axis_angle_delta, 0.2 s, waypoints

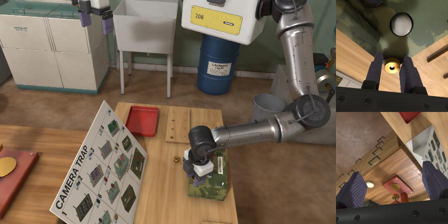R 409 -300 472, 0 0 -100, 0 100 0, 94. L 501 185 93, 0 0 -100, 46 89 0, 31. Base. Camera 1013 372 803, -67 -40 -63, -55 84 4

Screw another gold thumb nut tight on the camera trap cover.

right position: 0.0 0.0 0.1
left position: 0.1 0.0 0.0; rotation: 0.00 0.00 1.00 57.4
base: 0.0 0.0 0.0
